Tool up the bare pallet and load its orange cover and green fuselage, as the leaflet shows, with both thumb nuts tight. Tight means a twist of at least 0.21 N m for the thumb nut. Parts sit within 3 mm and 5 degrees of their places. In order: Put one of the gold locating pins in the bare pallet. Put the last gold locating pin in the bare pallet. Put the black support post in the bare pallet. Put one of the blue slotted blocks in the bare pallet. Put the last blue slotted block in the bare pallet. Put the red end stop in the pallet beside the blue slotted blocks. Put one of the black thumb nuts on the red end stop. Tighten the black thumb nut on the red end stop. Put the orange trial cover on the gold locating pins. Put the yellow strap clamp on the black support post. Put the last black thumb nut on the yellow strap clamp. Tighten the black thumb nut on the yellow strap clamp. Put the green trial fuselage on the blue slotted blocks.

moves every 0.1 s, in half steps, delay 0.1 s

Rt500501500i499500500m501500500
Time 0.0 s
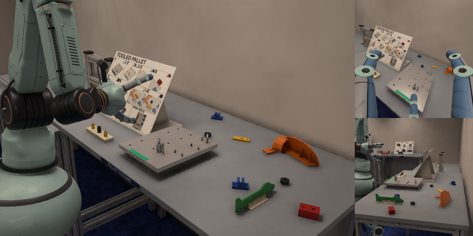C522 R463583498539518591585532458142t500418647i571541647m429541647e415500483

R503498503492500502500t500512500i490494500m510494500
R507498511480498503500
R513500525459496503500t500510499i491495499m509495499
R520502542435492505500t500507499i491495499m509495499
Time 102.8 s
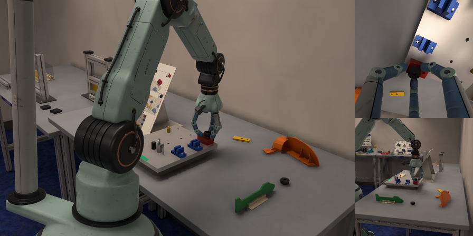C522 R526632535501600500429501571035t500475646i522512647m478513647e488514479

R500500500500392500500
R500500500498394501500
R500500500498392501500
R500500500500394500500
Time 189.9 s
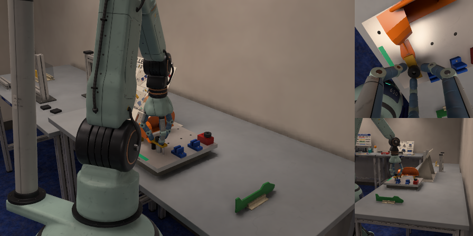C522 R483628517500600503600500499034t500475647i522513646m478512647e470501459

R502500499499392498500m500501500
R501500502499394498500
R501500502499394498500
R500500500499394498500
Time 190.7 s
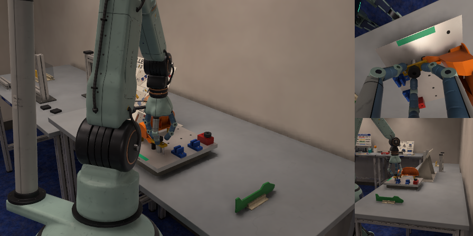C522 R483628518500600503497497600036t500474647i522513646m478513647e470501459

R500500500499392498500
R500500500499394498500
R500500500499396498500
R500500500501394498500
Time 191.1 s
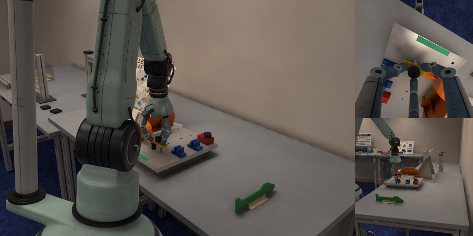C522 R483628517500600502426498567036t500474647i522513646m478513647e470501459

R500500500501394498500
R500500500499394498500
R500500500499394498500
R500500500499394498500
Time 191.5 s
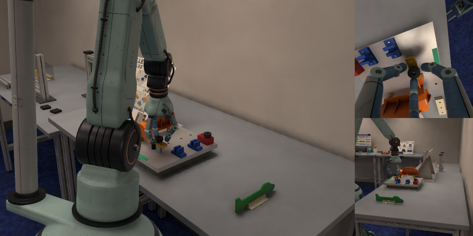C522 R483628518500600502401500483036t500474647i522513646m478513647e470501459

R500500500501394498500
R500502500501394498500
R500502500499400498500
R500502500499438498500
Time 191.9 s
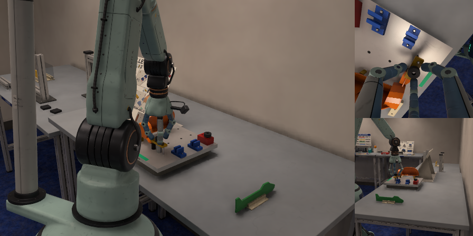C522 R483628517500600503435502424036t500474647i522513646m478513647e470501460

hold
R500500500500496500500
R500500500
hold
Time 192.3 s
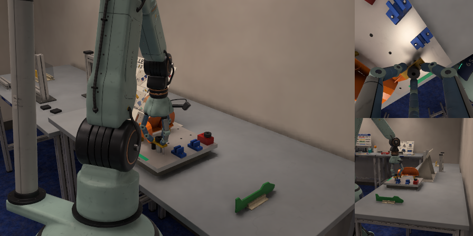C522 R483628518500600502451502413036t500474647i522513646m478513647e470501460

Rt500505500i496497500m505497500
hold
Rt500505500i501500500m505497500
Rt500502499i496498498m503498498
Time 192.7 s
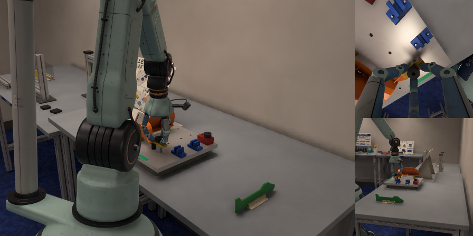C522 R483628517500600502450502413028t500479647i522513647m482510647e470501460

Rt500507496i488493494m510494494
Rt500512493i481489490m517490490
R500500500500508500500t500513493i479488489m518490489
R501500502501544502500t500512495i480489490m516491491
R501500502501584502500t500511495
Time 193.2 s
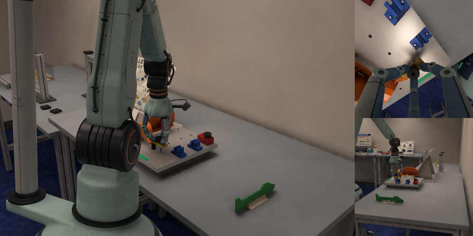C522 R483629517500600502439501421025t500481645i522510646m484510645e470502460

R500498500501602502500i479492490m515490491
R499498498501606502500t500512494m518487489
R500498500501606502500t500515493i482492491m520485487
R500498500501608502500t500517491i480491488m522483484
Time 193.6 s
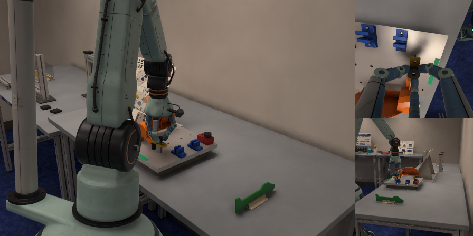C522 R483629518500600502401500488021t500482645i516509644m485511645e470502460

R500498500501606502500
R500498500501606502500
R500498500501608502500i480491489m521483485
R500498500501606502500
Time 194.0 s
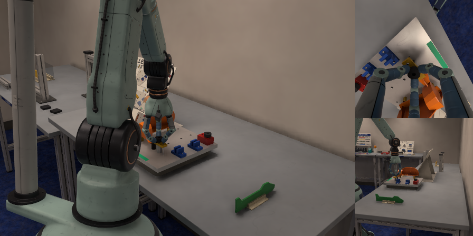C522 R483629518500600503423498563020t500483644i517509645m485511645e470501460

R499498498501604502500t500513494i482493491m517483488
R500498500501606502500t500514493i480492489m519482486
R500500500499608504500t500509496i486495494m513485490
R502498499501608504500t500512494i485493492m516484488
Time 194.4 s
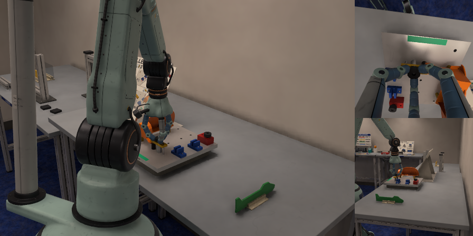C522 R483629518500600502501498600021t500482645i516510645m484509645e470502460

R502498499501608502500t500515493i483492491m519484486
R501500498501608502500t500517491i480490488m521483484
R501500498501606502500
R501498498501608502500m521482484
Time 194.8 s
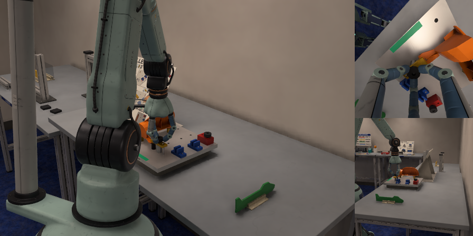C522 R483629518500600503566498575021t500482645i516510645m484509645e470501460

R499498498501606502500
R499498498501604502500
R499498498501604504500m519482485
R499500498501606504500
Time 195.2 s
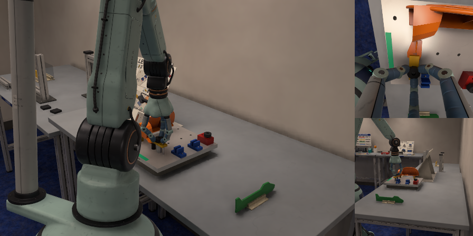C522 R483629518500600503600500496020t500482645i516509645m485509645e470501460

R499500498501608502500
R499500498499606502500i481491489m519481485
R499498498501606502500
R500498500501606502500
